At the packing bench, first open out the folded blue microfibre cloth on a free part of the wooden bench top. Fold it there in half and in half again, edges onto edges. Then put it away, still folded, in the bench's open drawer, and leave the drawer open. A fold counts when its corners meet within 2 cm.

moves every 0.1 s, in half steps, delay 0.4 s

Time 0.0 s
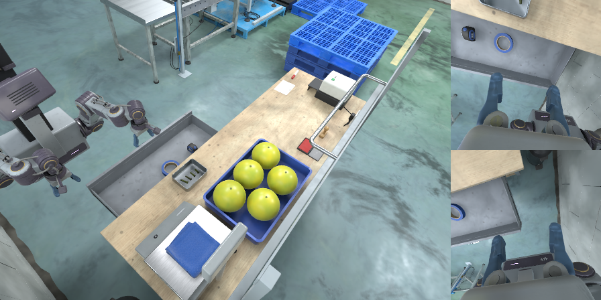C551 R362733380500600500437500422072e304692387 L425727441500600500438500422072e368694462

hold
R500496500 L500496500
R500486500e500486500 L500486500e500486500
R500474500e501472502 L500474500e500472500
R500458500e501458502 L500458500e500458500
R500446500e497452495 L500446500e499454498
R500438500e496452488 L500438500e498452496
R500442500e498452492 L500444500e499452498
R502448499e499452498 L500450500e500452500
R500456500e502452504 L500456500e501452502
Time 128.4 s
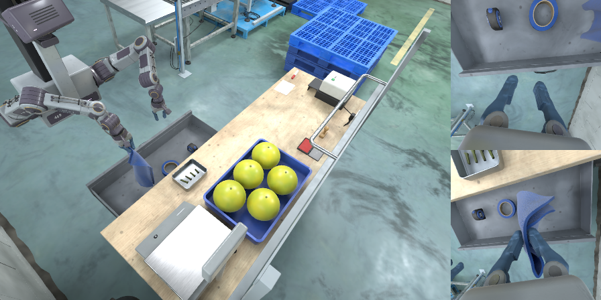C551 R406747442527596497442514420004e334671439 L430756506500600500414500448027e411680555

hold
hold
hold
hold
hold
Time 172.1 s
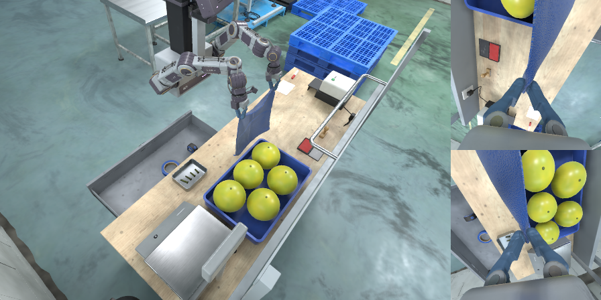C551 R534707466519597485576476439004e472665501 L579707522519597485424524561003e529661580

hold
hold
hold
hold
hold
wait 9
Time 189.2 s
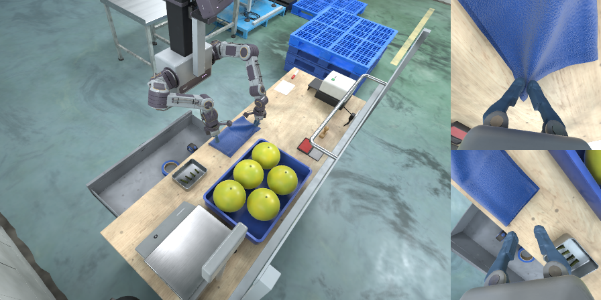C551 R507758475519598507536500407027e443684466 L569781528500600500489500599004e546687571

L493530504
L493522504
hold
hold
hold
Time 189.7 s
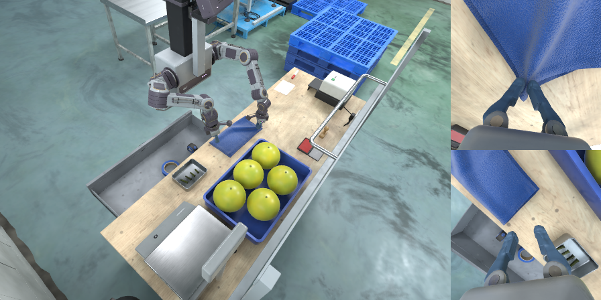C551 R507758475519598507536500407027e443684466 L573786526500600500489500599004e546692568

L503506501
L504510500500500500507
L504508500
hold
hold
L500500500500500500511
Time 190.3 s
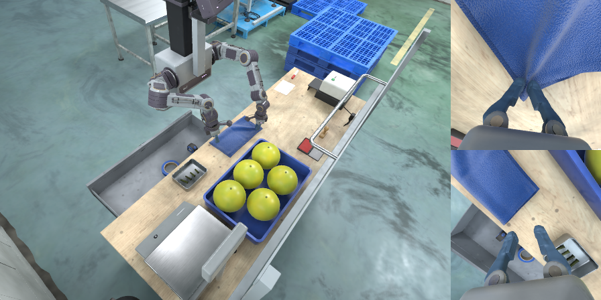C551 R507758475519598507536500407027e443684466 L572788526500600500489500599004e547693568

hold
hold
hold
L500500500500500500511
hold
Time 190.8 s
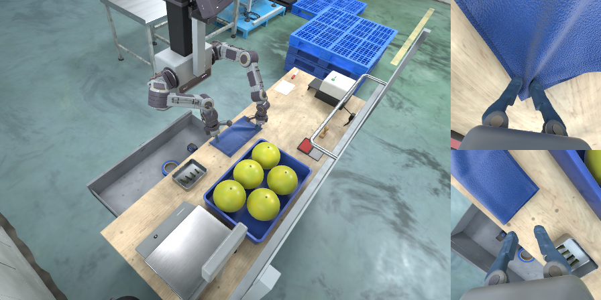C551 R507758475519598507536500407027e443684466 L573789526500600500489500599015e547694568

hold
hold
L501496502
L504478507
L507462514
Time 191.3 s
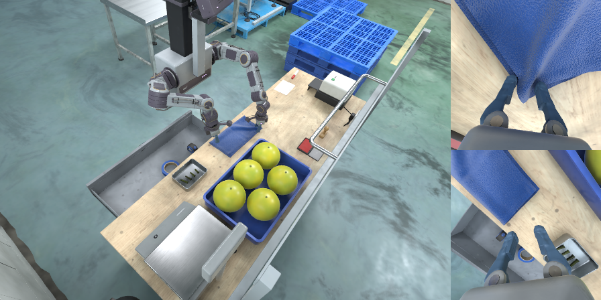C551 R507758475519598507536500407027e443684466 L573789526500600500489500599033e547694568

L510462520500496500500
L509472522500490500503
L507480523500480500500
L507484523501468502500
L507488523501454502500
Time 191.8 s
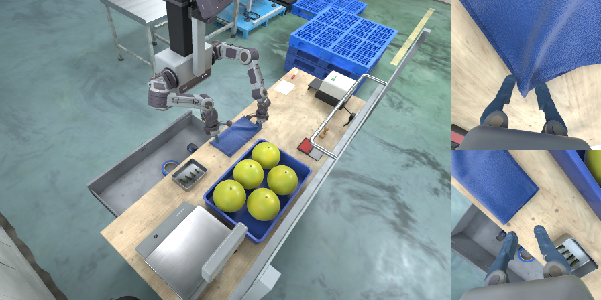C551 R507758475519598507536500407027e443684466 L573784528500600500489500599033e547691569

L507492526501444502500
L505492527502432499500e520496530
L505494527502422499500
L505496527500412500503
L505498527500410500500
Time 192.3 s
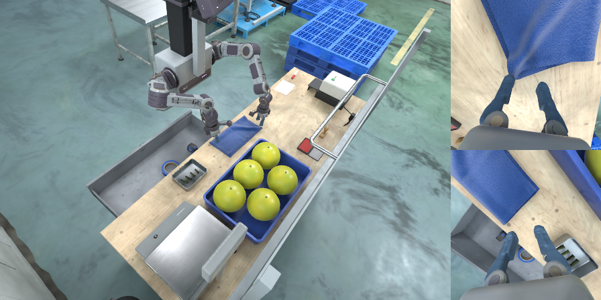C551 R507758475519598507536500407027e443684466 L575780533500600500466500594036e549687574

L503498519501436502500
hold
L499500503
hold
L500500500500500500500
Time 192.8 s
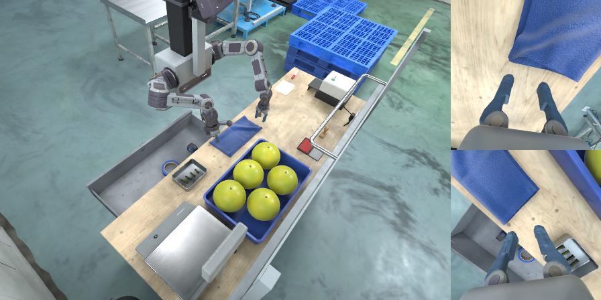C551 R507758475519598507536500407027e443684466 L576779539500600500416500555039e554686581

L500500500
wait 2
R529530499494478505500 L503500480500508500500
R558560499489456513503 L505500461500514500497
R573576498483444515500 L508502451499518498500
R572576501483446515500 L505502453499518498500
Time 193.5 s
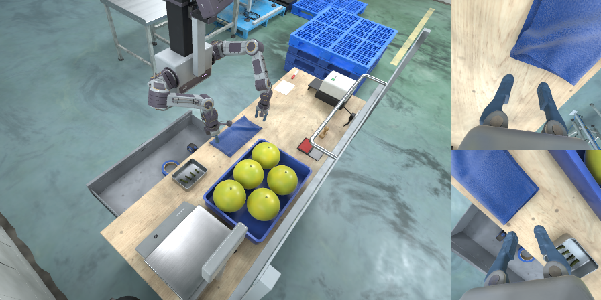C551 R507758475519598507536500407027e443684466 L576779540500600500412500548039e554686583

R561570500484452513500 L501504459500516500500
R554566499488460511500 L501506463500514500500
R542560499490472507500 L501506472500510500500
R531556500493482504500 L499510480
R521550501496490500500 L495520487
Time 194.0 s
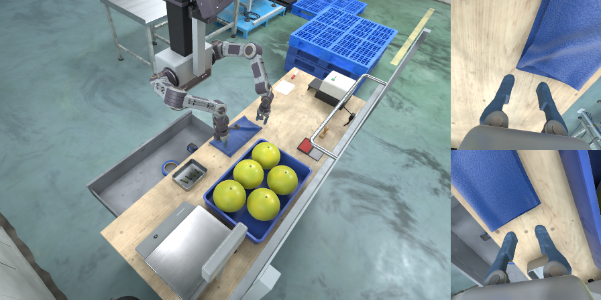C551 R518770475509600504562497422030e462687471 L577779532500600500418500557036e552689576

R512546501 L495534491
R507538501 L496540493
R504530500500500500493 L496540497499502498491
R503518501 L497526499
R501508502500500500485 L498514501500500500482
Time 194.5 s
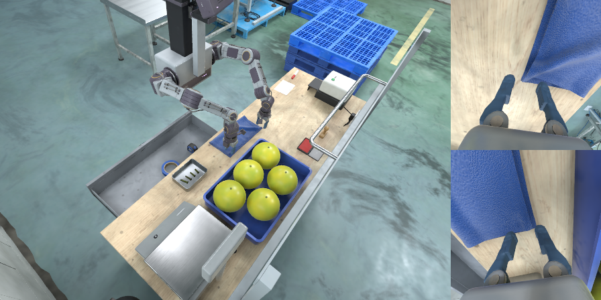C551 R527783475503600498577497437030e477696480 L577781526500600500422499562036e549693571

R499502503 L496504502
R496502502499500498490 L496502505500500500479
R493500504 L492500506
R492500506500500500494 L492500506500500500493
R490500507 L490500507500500500495
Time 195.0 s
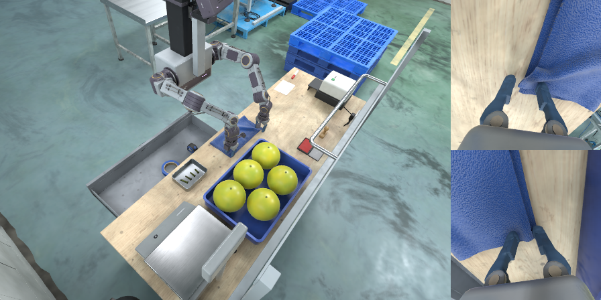C551 R528789475502600498578497437023e479700480 L576788526500600500422500563034e549698569

R490500507 L490500507
R494500505 L492500506
hold
hold
hold
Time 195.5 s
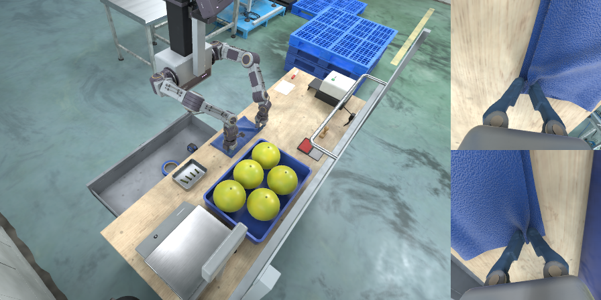C551 R527789476503600498578496437004e478699480 L575789527500600500422500563006e550697570

hold
L500500500500500500490
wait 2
R496484502501504502500 L499486507500504500500
R493466504502508504500e491484496 L497468513500508500500
R488448508505508504500 L494450519500508500500
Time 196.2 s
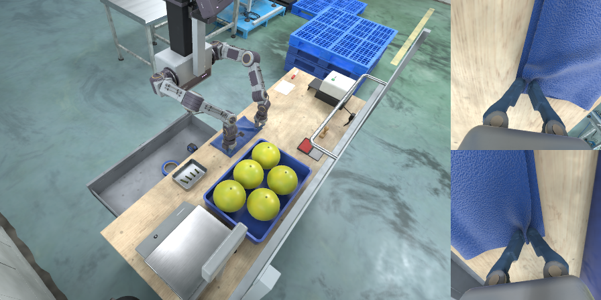C551 R526789477503600498578497437003e478699479 L574789528500600500422500563004e550696570

R481436512505506504500 L489440522500506500500e504448534
R472422515 L482424530501504502500
R466418517501502502500 L476418532
R478446509 L486446521
R496482497 L500484504
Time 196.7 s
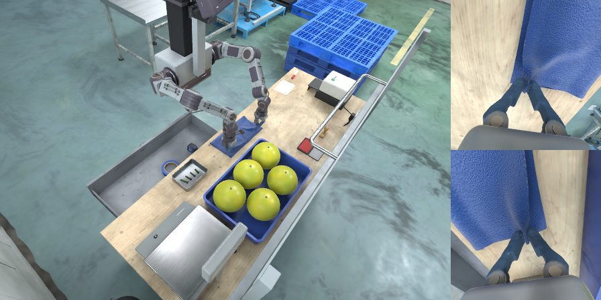C551 R525783478501600499575499434003e476696479 L573783530500600500425501566003e550691573

R513514486 L517516489
R524532481 L524532481
R528552476 L530552476
R532566475 L532566475
R526564480 L526564480
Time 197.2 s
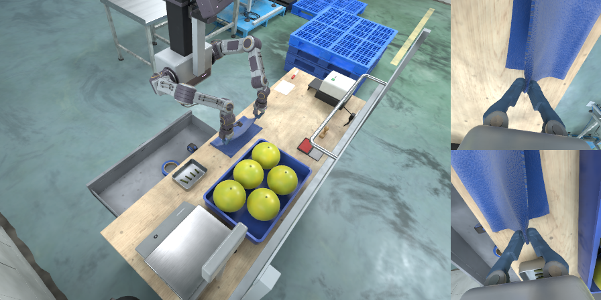C551 R521771480500600500575500433003e470686477 L571771534499600500426499567003e550681580

R516552487 L516552487
R508538494 L508538494
R504526495 L504526495
R504514498 L504514498
hold
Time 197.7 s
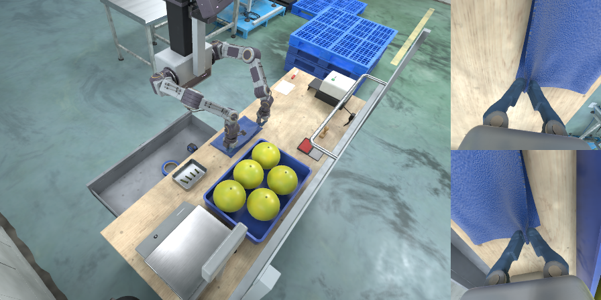C551 R527783475499600501575501433003e477695480 L577783529499600501426499567003e550692573

hold
hold
hold
hold
hold
hold
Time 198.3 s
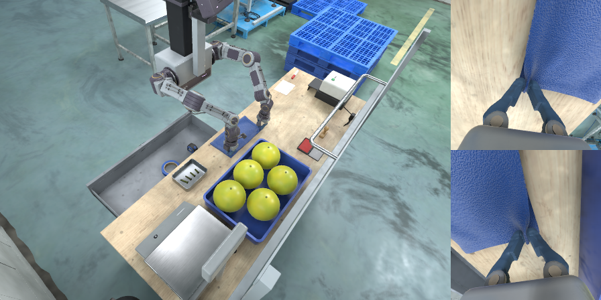C551 R528788474500600500575500433003e479699481 L578788529500600500426499567003e551697571

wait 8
R500500500500500500510 L500500500499500498510
hold
L500500500500500500500
L500500500
R500500500500500500513 L500500500500500500515
L500500500500500500500
R502500499 L502500499
hold
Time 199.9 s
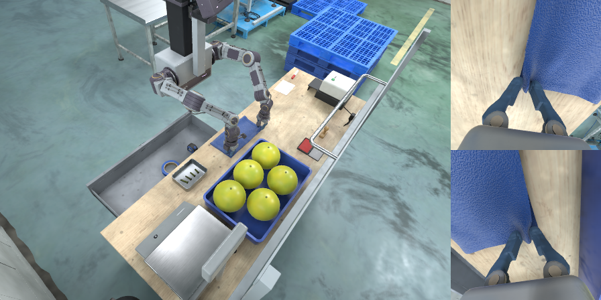C551 R528788474500600500575500433013e479699481 L578788529500600500426500567011e551697571

hold
R505500493 L508500494
R513502486 L516500487
R519502481 L523502484
R521500480 L524500485500500500503
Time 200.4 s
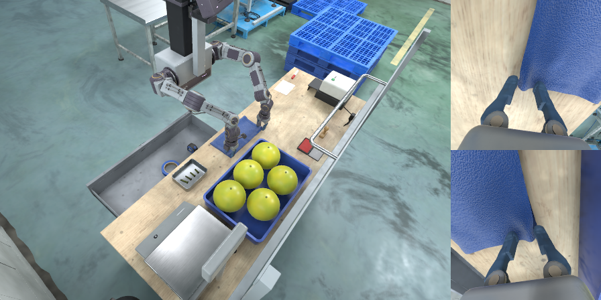C551 R528788474500600500575500433026e479699481 L578788528500600500426500567026e551697571

R509490482 L519492497
R493480481500500500504 L514480511500500500504
R470462482e467472472 L512462532
R456446480 L510446546
R461454486 L506454542
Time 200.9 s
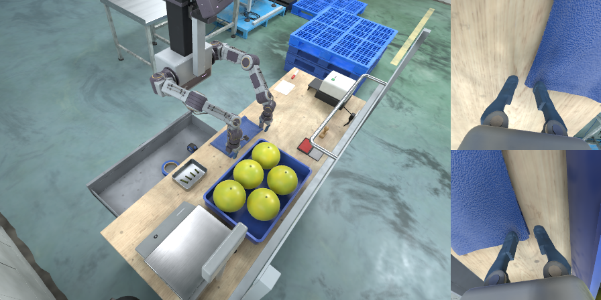C551 R531788471500600500575500433026e482701483 L582788526500600500426500567028e550700569

R478474493500500500500
hold
L501498502500500500500
R499500498
hold
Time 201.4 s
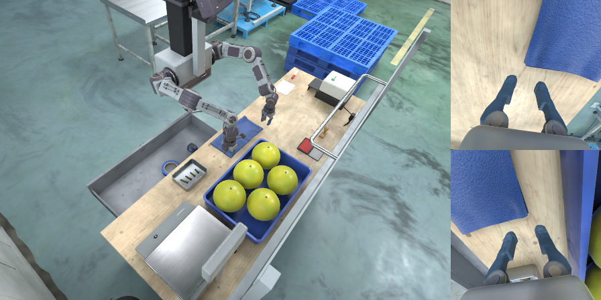C551 R525779467500600500575500433030e475695478 L584779533500600500425500567030e552692574

hold
R497496508505518497503 L492498502494482501500
R498490517512536492504 L487498505486464503503
R497486524517548489500 L481496507482452505500e529490557
R498484526520552487500 L481496507480448506505
R497484524521554489500 L480496510479446504500
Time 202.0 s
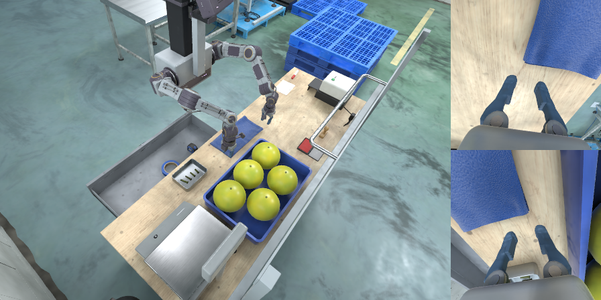C551 R524779467500600500574500433030e474694477 L584779533500600500425500566030e552691575

R497484524521556489504 L480496508478446505500
R497484524520558487500 L481496507478446505500
R497484524522558486503 L481494507478444505503
R498484523522558486500 L482494509478444505500
R497484524522558486500 L482496509476444506500
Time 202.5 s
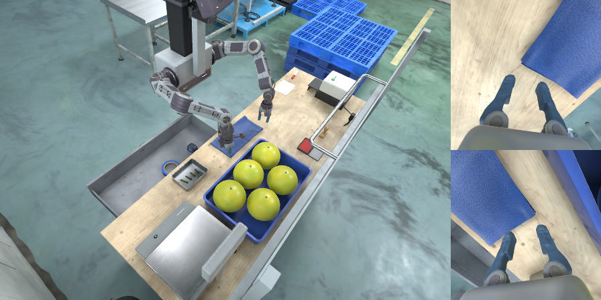C551 R523775472511599512543506410036e466694471 L580778535501599485406505533035e558689587

R498484523522558486500 L482496509477444507500
R498482521522558486504e449524479 L482496509479442506503
R498482521523558488500 L484496508478444505500
R498484521521556489503 L484496508478444505500
R498484521520554487500 L483496511478446505500e507514530
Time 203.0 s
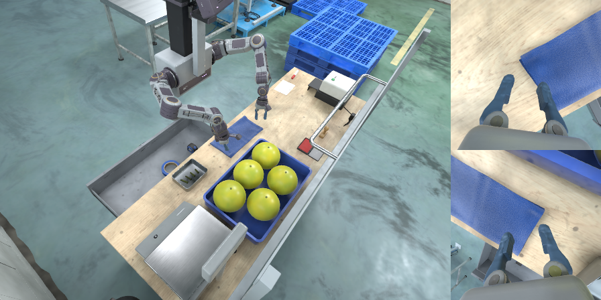C551 R523772478529594518500519402041e454697464 L576777537508595469401504488038e562689600

R496484522520554487500 L483496511480446506503e506514524
R495484521520552487500 L483496511480448506500
R497484520519548488500 L485496510482454505500
R498488514512532494500 L489496505487468502500
R499494507505516497503 L495498503
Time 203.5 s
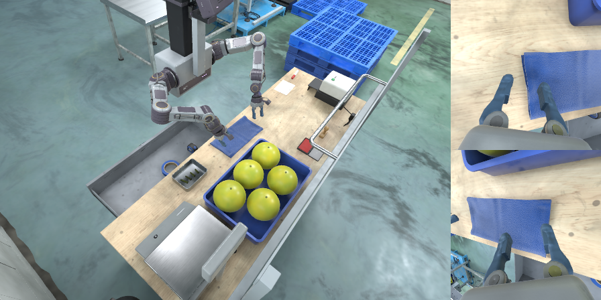C551 R522768483546587516461536416048e444701461 L572776539521589459416494446042e563691609

hold
hold
hold
hold
hold
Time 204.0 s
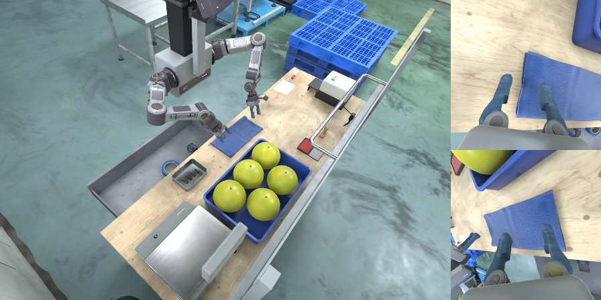C551 R522765486555583511442547433049e439703460 L570775541530585457434486427044e564692611

L501500502
L504500503 B500499500
L505500504 B500497500
L505500506 B500495500
L507500510 B500494500
L509500513 B500493500
L512500514 B500492500
L513500516 B500491500
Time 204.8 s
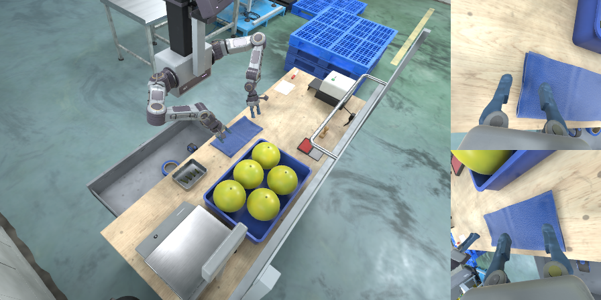C551 R521765485555583511442547433051e439703459 L570775541530585457433486427044e564692611

L516502519 B500490500
L518502522 B500488500
L518500522 B500487500
L519500524 B500487500
L522500525 B500486500
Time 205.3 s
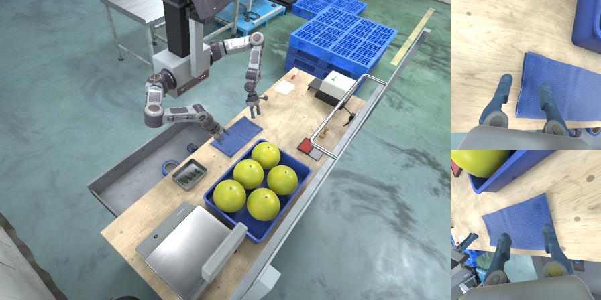C551 R519765482555583511442547433051e436703456 L569775541530585457433486427044e561693612

L524500528 B500485500
L523500527 B500484500
L524500530 B500484500
L524500530 B500484500
L524500530 B500484500
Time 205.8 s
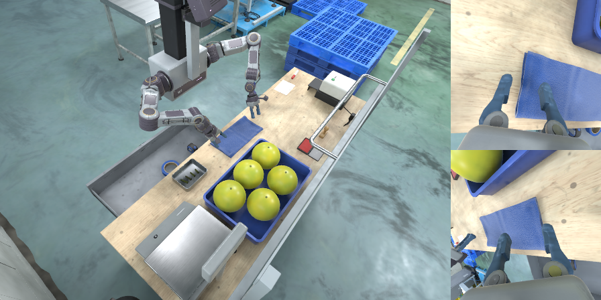C551 R514765477555583511442547433051e432703451 L570775541530585457433486427044e556694613

L524500530 B500484500
L524500530 B500484500
L524500530 B500484500
L524500530 B499484500
L524500528 B499484500
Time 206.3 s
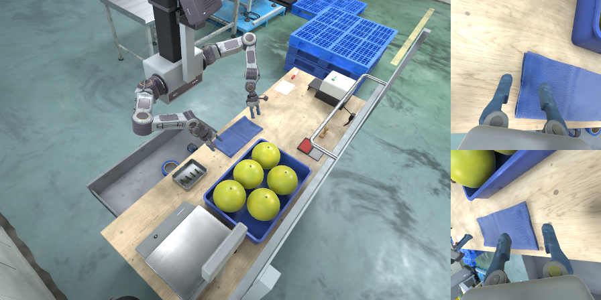C551 R509765470555583511442547433051e426703444 L569775541530585457433486427044e549695614

L522500529 B500485500
L523500527 B500486500
L524498526e491518527 B500486500
L520500526e491514522 B500487500
L516502523 B500488500
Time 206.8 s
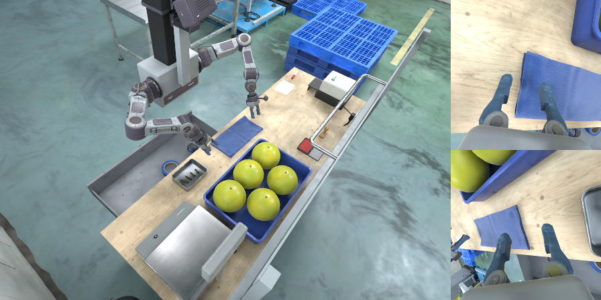C551 R503765463555583511442547433051e421703437 L569775541530585457433486427044e541697614

L517500520 B500490500
L515500517 B500491500
L513500516 B500492500
L511500512 B500493500
L508500512 B500494500
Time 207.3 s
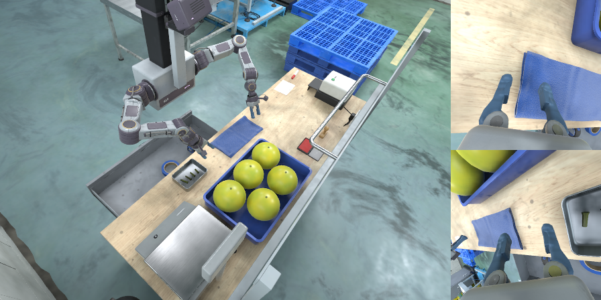C551 R498765457555583511442547433051e416703431 L569775541530585457433486427044e535700614

L507500510 B500496500
L505500506 B500497500
hold
hold
hold
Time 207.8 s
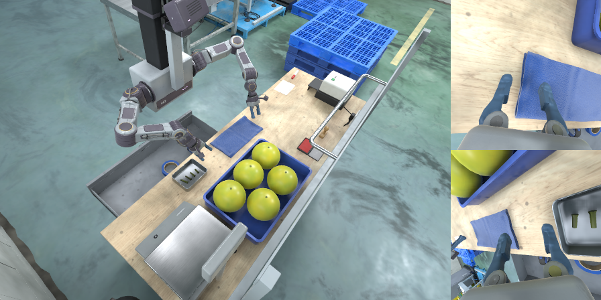C551 R496765454555583511442547433051e413703428 L569775541530585457433486427044e531701613

hold
hold
L494524492
L488548486
L482562482
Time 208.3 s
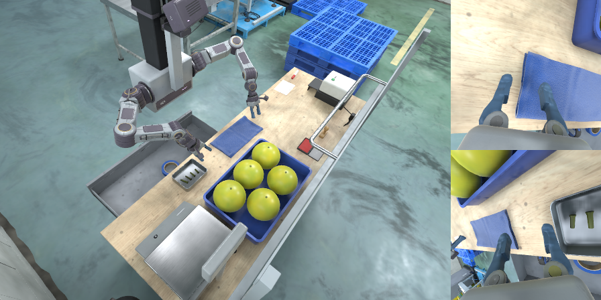C551 R495765453555583511442547433051e413703427 L570775541530585457433486427044e530701612

L483558484
L486546485
L486534487497500499489
L489520488
L491510491500500500478
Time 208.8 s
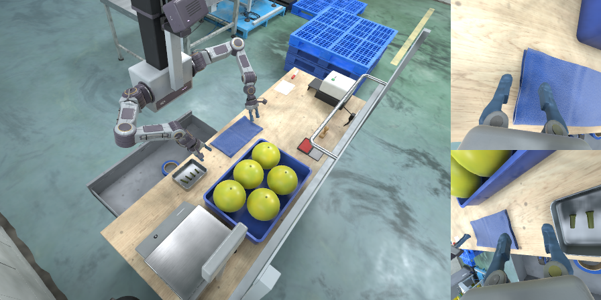C551 R495765453555583511442547433051e413703427 L568782539530585457434486427044e533702609

L491504491
L491502491500500500490
L492502493500500500490
L495502494500500500490
L497502495500500500490
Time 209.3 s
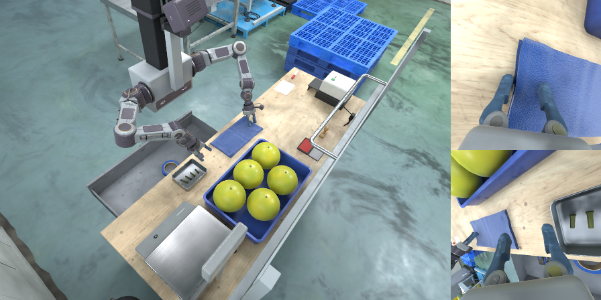C551 R495765453555583511442547433051e413703427 L565789536530585457434486427038e535704604

L498502496500500500490
L497500499500500500490
L498500501500500500493
L500502500500500500493
L500502500500500500493
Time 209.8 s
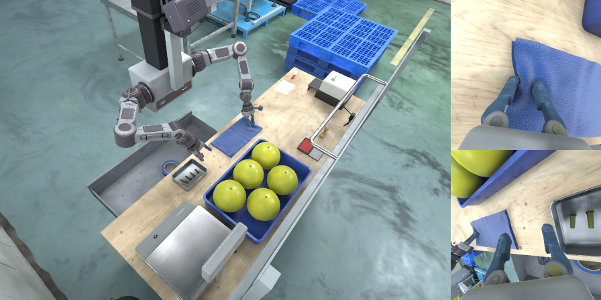C551 R495765453555583511442547433051e413703427 L564790534530585457434486427019e536704603

hold
hold
L500500500500500500495
hold
hold
R506506504507496501500 L491464491504500498500
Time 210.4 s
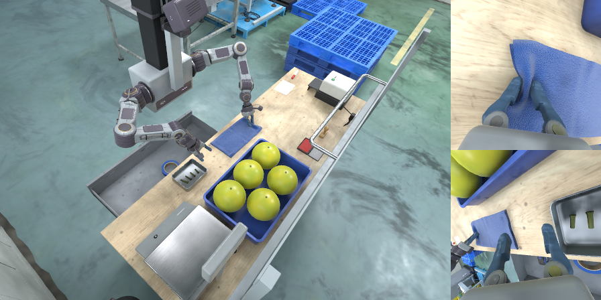C551 R495765453555583511442547433051e413703427 L563790534530585456434486427009e536704603

R512512505517492502500 L480428479506500495500
R517516507522488504500 L467408463511500490500
R517518507524486503500 L457412452514500488500
R517518507524486503500 L446422442517500485500e504432412
R515518508523488502500 L438434433519500484500
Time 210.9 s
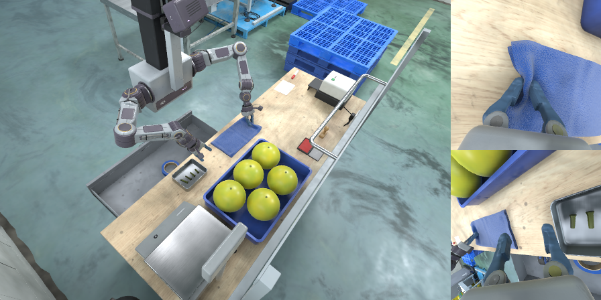C551 R496766453554583512443547433051e413703427 L563788534530585457434486427006e535703603

R515516508521488502500 L430448426522500482500
R515516508522488504500 L425462419523500479500
R517516507524488503500 L421478417525500478500
R515516508521488502500 L421494417525500478500
R509510504514492502500 L423512420523500479500
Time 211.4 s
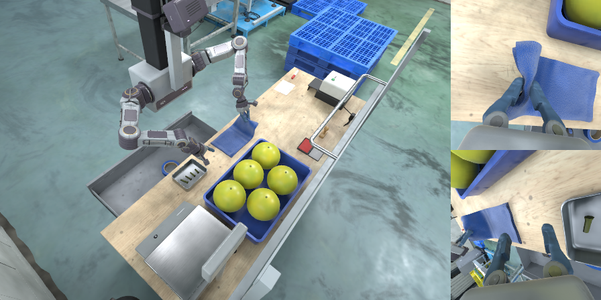C551 R500770455550580533447558438051e417707427 L553769523538586465433500426006e535689590

R504504503 L428526425519500481500
L437544434519500484500
L444556443515500486500
L456572453512502489500
L467580465509502491500
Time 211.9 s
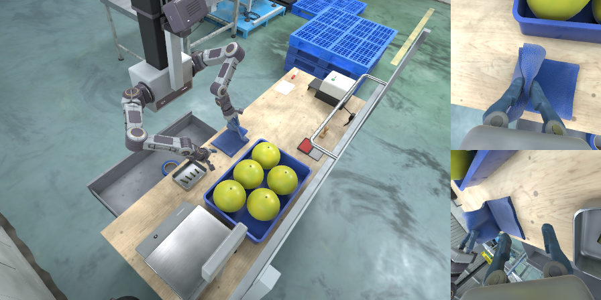C551 R503773457544575550451566443051e422710428 L536765504552583481435524428006e524679550

L481560481
hold
hold
hold
L500500500
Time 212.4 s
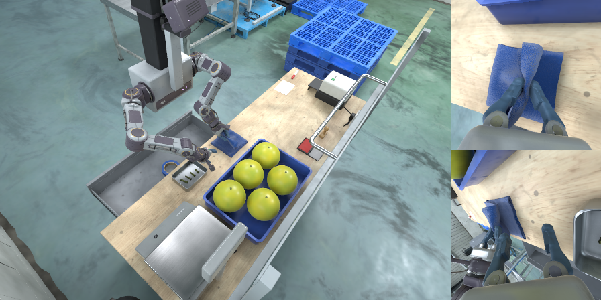C551 R503773457544575550451567444051e423710428 L525777492560579490438538431006e508691526

hold
hold
hold
hold
L499506494489500510500
L498514487479500520500
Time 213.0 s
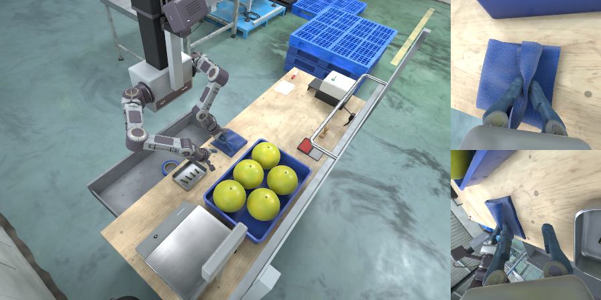C551 R503773457544574550451567444051e422710428 L523782491561578491438540432006e506694524

L497514486473500525500
L495512487474500524510
L493508490477500521509
L494504492481500519524
L495502494485500514500
L494502492488502511500
